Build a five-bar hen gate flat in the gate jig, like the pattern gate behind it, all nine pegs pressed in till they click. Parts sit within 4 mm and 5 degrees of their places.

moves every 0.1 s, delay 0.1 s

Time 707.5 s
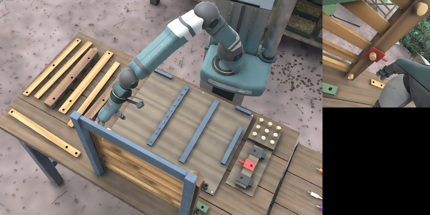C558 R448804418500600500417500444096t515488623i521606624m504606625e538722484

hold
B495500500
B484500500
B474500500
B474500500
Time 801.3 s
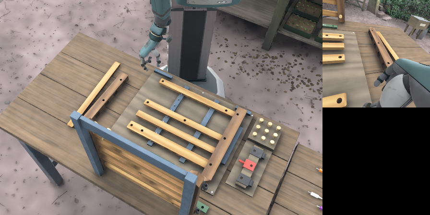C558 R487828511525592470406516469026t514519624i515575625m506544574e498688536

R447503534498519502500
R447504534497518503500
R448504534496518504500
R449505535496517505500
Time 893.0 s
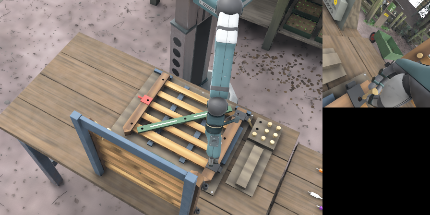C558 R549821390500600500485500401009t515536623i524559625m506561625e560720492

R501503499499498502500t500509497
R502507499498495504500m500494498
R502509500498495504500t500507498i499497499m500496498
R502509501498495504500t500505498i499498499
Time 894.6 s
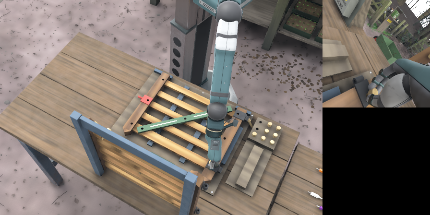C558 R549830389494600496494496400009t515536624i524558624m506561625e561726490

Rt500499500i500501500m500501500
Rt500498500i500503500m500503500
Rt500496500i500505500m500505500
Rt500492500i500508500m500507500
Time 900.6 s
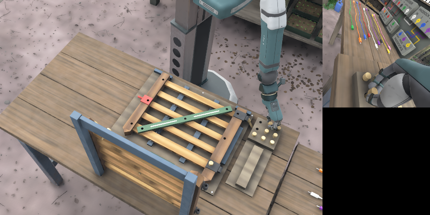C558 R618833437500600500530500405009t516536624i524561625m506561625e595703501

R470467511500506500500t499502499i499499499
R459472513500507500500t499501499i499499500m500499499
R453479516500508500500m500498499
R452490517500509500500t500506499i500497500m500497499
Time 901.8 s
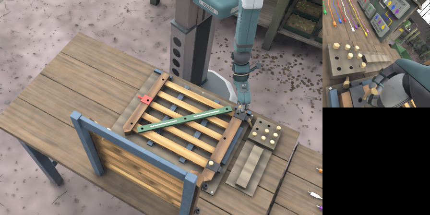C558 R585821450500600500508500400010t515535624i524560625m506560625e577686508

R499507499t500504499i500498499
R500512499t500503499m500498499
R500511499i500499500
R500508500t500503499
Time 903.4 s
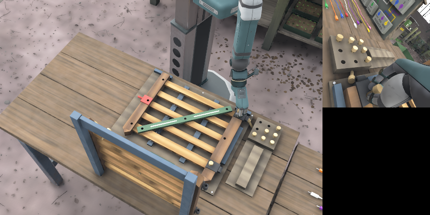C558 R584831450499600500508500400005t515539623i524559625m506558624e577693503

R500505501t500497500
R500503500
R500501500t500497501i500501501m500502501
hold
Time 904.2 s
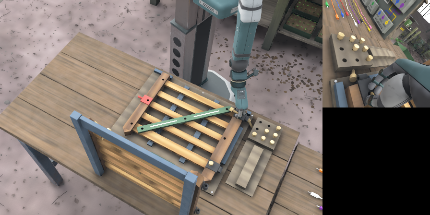C558 R584833450499600500508500400011t515534624i524560626m506560625e577695502

hold
R500495500
R500488500
R500484500
R500484500
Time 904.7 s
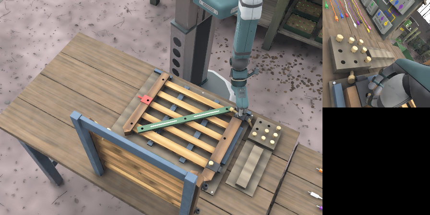C558 R584829450499600500508500400012t515533624i524561626m506560625e577693503

R500490500
hold
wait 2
Rt500496501i500505501m500497498
Rt499483503i498520503m499487487
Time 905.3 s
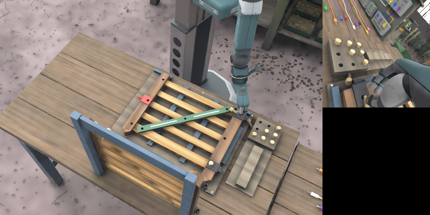C558 R584826450499600500508500400012t515533624i524561626m506560625e577689505

Rt500467501i496534501m499482469
Rt501461498i493537497m500486457
Rt501469496i493526495m501495465
hold
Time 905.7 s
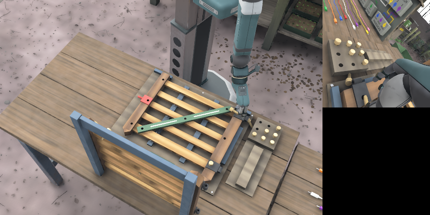C558 R584826450499600500508500400047t515505627i520592627m505542595e577689505

hold
Rm500501497
Rt500502500i499497501
R500499499499504497500t500511502i499482502
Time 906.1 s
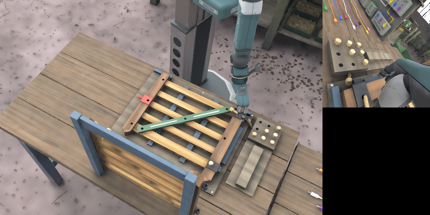C558 R584826450499600500508500400071t515488623i516605624m506543576e577689505

R500499498497509493500t500516501
R500499498495514489500t500514501
R500499498494518485500t500511500i501490500
R501498497493520482500t499512500i500490500
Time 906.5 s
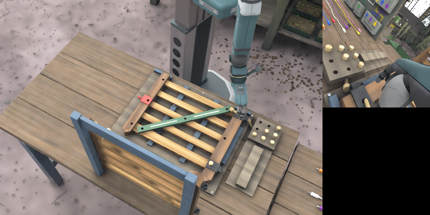C558 R585825449511599494491495401047t515504625i515587626m506543575e576690505

R501498497493521481500t500512500i500489500
R500499497493520480500t500511500i500489500
R500500497492520479500t500509500i500489500
R501500497492519479500t500509500i500494500
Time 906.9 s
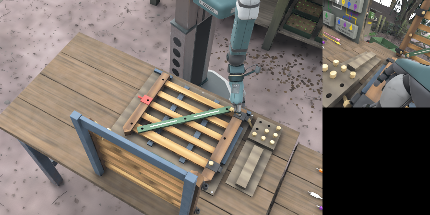C558 R586824447532592479463492407029t515515625i515576626m506543575e576693503

R501500497493517479500t500500499i500496499
R501500498494514482500t501514496i502482495m500500498
R501501499496510486500t500504500i500498500m500501500
R500501499497506492500t501516497i502486496m500500499
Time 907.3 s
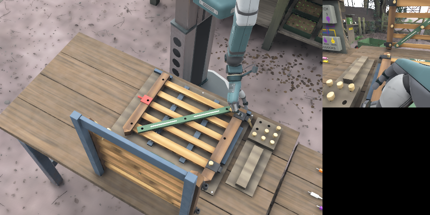C558 R587824445550576460439498420017t515523624i516566625m506543574e576699499

R500500499t500495502i499508502
Rt500497501m500500501
Rm500500501
hold
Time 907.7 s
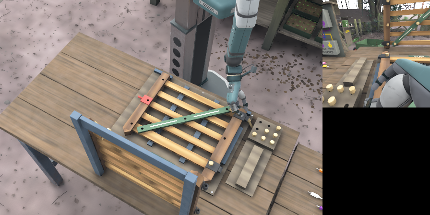C558 R587824445553572455435500424011t516528624i516564625m506543573e576701498

B494500500
B481500500
B467500498
B463500495
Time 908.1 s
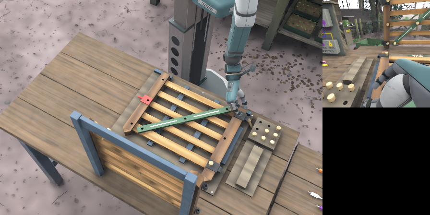C558 R587824447553572456436500423014t515526624i516567625m506543574e574700501

B471500495
B487500496
hold
hold
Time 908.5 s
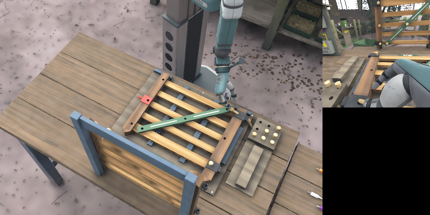C558 R576824456553572455435500424014t515526624i516567625m506543574e565700509

hold
hold
hold
hold
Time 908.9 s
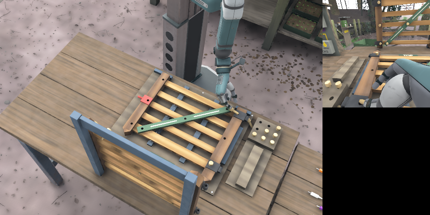C558 R576824456553572455435500424014t515526624i516567625m506543574e565700509

hold
hold
R500508500
R500516500501499501500
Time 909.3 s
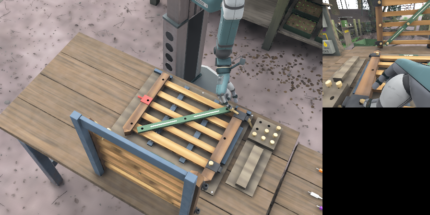C558 R577824455553572455435500424014t515526624i516567625m506543574e565700509

R500518500
R500517501
R500514500
R500511500
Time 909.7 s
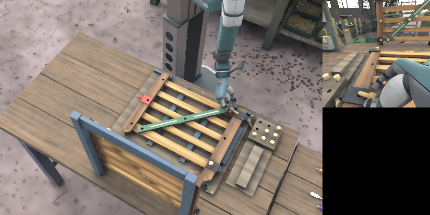C558 R577831456553573456436500423014t515526624i516567625m506543574e565707506

hold
R499501501
R499500501500500501500
R500500500
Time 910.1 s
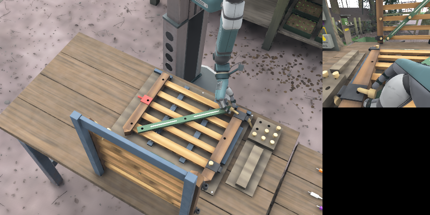C558 R577834456553573456436500423014t515526624i516567625m506543574e565710505

R500500499500500500500
Rt500505500i500495500
hold
Rt500505500i500495500
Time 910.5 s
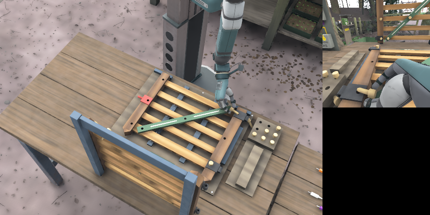C558 R577834455553573456436500423011t515528624i516565626m506543574e565710505

Rt500504500i500495500
Rt500504500i500495500
Rt499500500i500499500
Rt500503499i501496499m500500499
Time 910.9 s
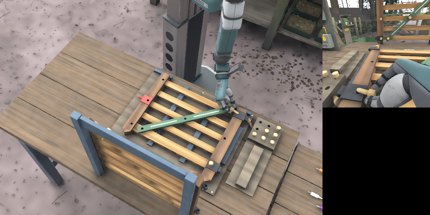C558 R577834455553573456436500423006t516532625i516562626m506543574e565710505

Rt500507498i501492497m500500497
hold
Rt501509498i501492498m500500497
Rm500500497
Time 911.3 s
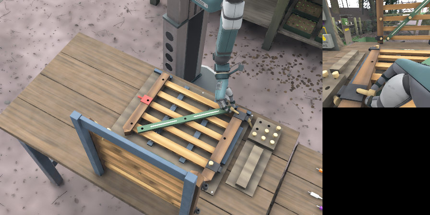C558 R577834455553573456436500423005t515532624i516560625m506544572e565710505

Rm500500497
Rm500500497
R500498500
R500487500500498502500m500500497
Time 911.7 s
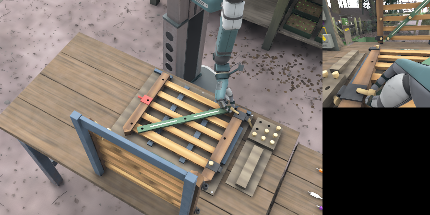C558 R577834456553573456436500423004t515533624i516560626m506544568e565710505

R500477499500496505500
R500479498499492511500
R500486496499488516500m500500497
R501491495499486519500
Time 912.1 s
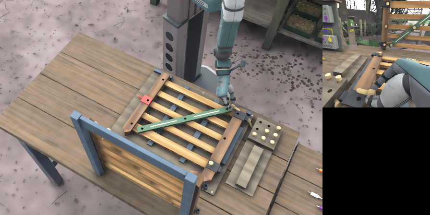C558 R576826455547579460444492418005t515533624i516561626m506544566e565702508

R501493495498485520500
R502495496498485519500m500501498
R503495496498485519500
R503495495498485519500
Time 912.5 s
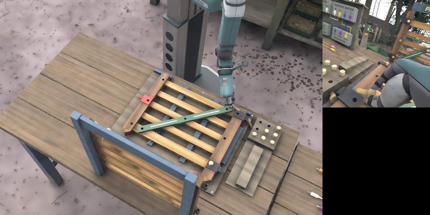C558 R576824454532588466464478409005t515533624i516561626m506544563e566698510

R504496496498485519500
R505496497498485519500
R505496497498485519500
R506497497498485519500
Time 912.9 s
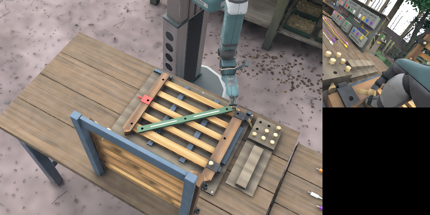C558 R577822452513594468493469405005t515533624i516561626m506545562e567696512

R506498498497485518500
R506498498497485518500
R507498499497485519500
R508498499497485519500
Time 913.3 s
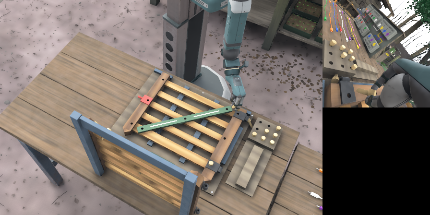C558 R579821450491593465527468409005t515533624i516561626m506545562e570695513

R508499500497485519500
R507500500497485518500
R508500501496485518500
R508501501496485519500
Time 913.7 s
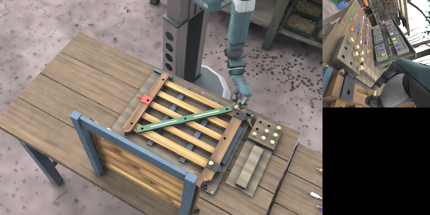C558 R581821450474586456555476420005t515533624i516561626m506545562e572694513

R507502502496485519500
R507502502496485518500
R507502503496486517500
R506502502497489514500
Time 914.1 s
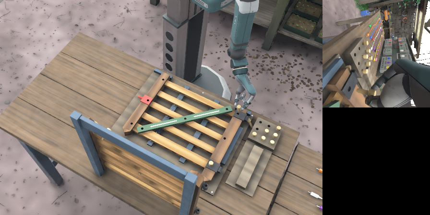C558 R584821450463574444576490436005t515533624i516561626m506545562e575695513

R504501502498492510500
hold
R500501501500499501500
R500501500
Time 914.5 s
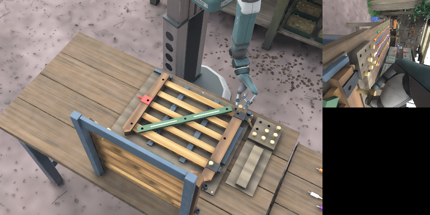C558 R585821451460568439583498444005t515533624i516561626m506545562e577696513

hold
hold
R500503500
R500507500501500499500
R500509499
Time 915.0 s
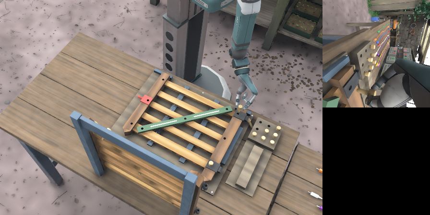C558 R585822451460568439583499444005t515533624i516561626m506545562e577697513

R501509499501500499500
hold
R500502500501500500500
hold
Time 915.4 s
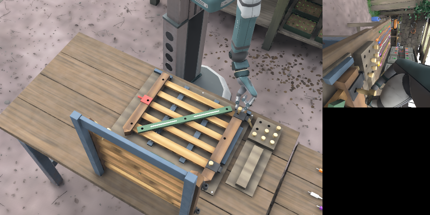C558 R585825451460569440583499444005t515533624i516561626m506545562e578699511

hold
R500500500499500500500
hold
R500500501499500500500
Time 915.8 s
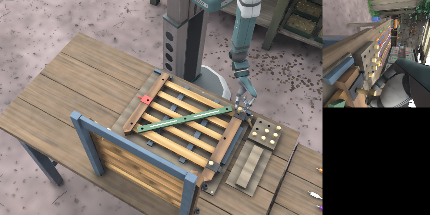C558 R585825450460569440583499444005t515533624i516561626m506545562e578699511

hold
R500501500
R500503500
R500504500499500500500
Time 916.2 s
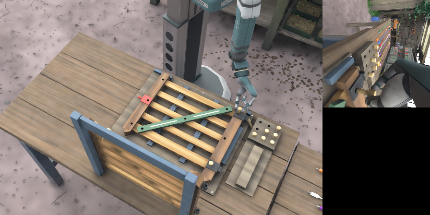C558 R585825451460569439583498444005t515533624i516561626m506545562e578700511

R500503500
R500502500
hold
hold
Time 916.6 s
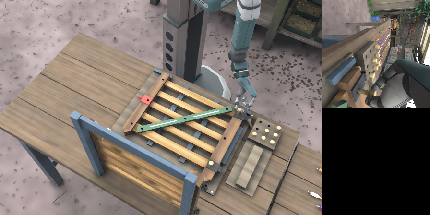C558 R585827451460568439583498444005t515533624i516561626m506545562e578701510

hold
R499501500
R499503500
R499505500
R500506500
R500507500
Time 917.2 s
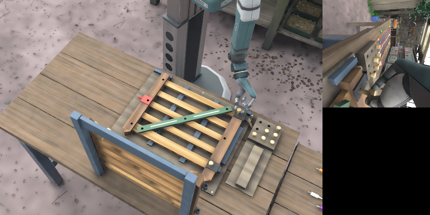C558 R585828451460568439583498444005t515533624i516561626m506545562e578703510

R500507501
R500505501
Ri501493498
hold
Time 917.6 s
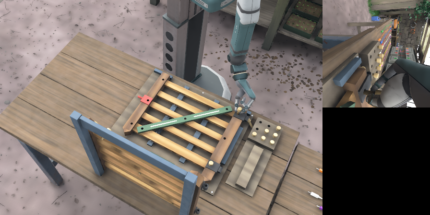C558 R585831451460568439583498444000t516536624i516557625m506545562e578705508

hold
Rt500509497i501491497m500500501
Rt500510496i501489496
Rt501511497i502489496
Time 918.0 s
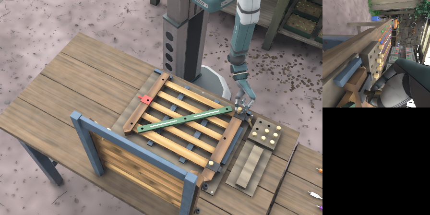C558 R585831451460568439583498444000t516536624i516557625m506545562e578705508

hold
Rt501510497
hold
hold
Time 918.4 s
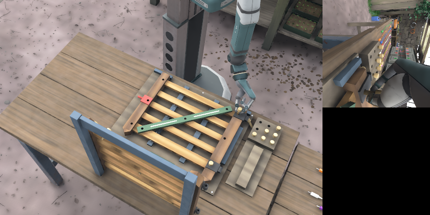C558 R585831451460568439583498444000t515537624i517556625m506545563e578705508

R500500499
R500501499
hold
R500502500
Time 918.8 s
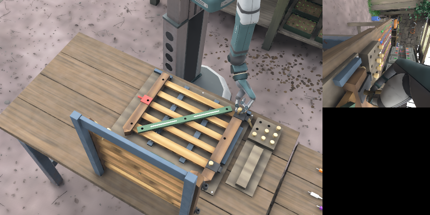C558 R585831450460568439583498444000t515537624i517556625m506545563e578705508

R500502500
R500502500
hold
hold
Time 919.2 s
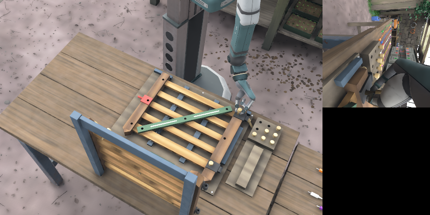C558 R585832450460568439583498444000t515537624i517556625m506545563e578706508

hold
R500503500
R500504500
R500503500
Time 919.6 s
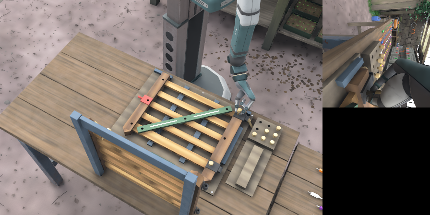C558 R585832450460568439583498444000t515537624i517556625m506545563e578707508

hold
hold
R500501500t502507498i501491497
Rt500502499i500497499
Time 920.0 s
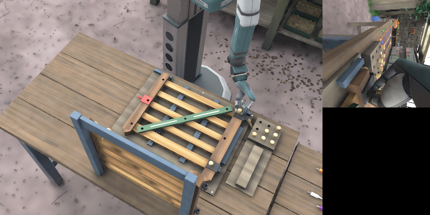C558 R585833450460568439583498444000t515537624i517556625m506545563e578707508

Rt500499500i500501500
Rt500497500i500503500
Rt500495500i500505500
Rt500490500i499510500m500498503
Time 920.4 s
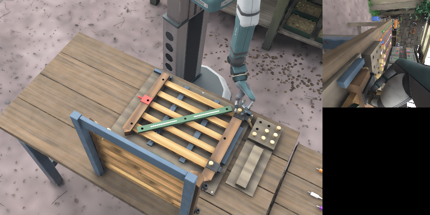C558 R585833450460568439583498444002t515535624i517559625m506545563e578707508

Ri499510500m500499504
Ri499506500m500499508
hold
Rm500500506
